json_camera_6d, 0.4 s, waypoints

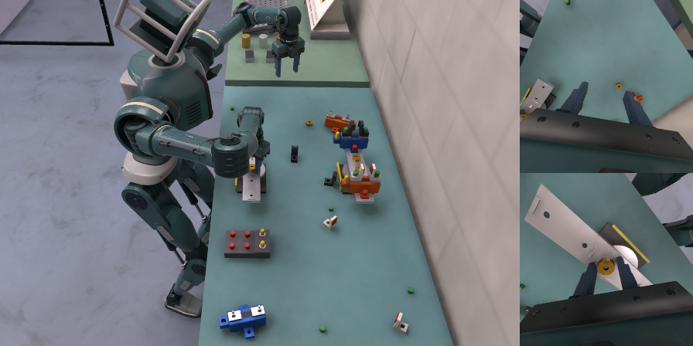R -27 -20 1473, -2 71 70, -83 -41 39, 36. L 100 -380 1635, -1 71 70, 88 -33 34, 64. Base. Camera 1110, 2 -71 -70
{"right": {"position": [-0.027, -0.020, 1.473], "rotation": [-0.560, 0.577, -0.595, -0.829, -0.405, 0.387], "gripper": 0.036}, "left": {"position": [0.100, -0.380, 1.635], "rotation": [-0.474, -0.620, 0.625, 0.880, -0.327, 0.344], "gripper": 0.064}, "base": [0.000, 0.000, 0.000]}

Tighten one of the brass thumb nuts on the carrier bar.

{"right": {"position": [-0.027, -0.020, 1.473], "rotation": [-0.561, 0.577, -0.594, -0.828, -0.406, 0.387], "gripper": 0.000}, "left": {"position": [0.100, -0.380, 1.635], "rotation": [-0.474, -0.620, 0.625, 0.880, -0.327, 0.344], "gripper": 0.064}, "base": [0.000, 0.000, 0.000]}
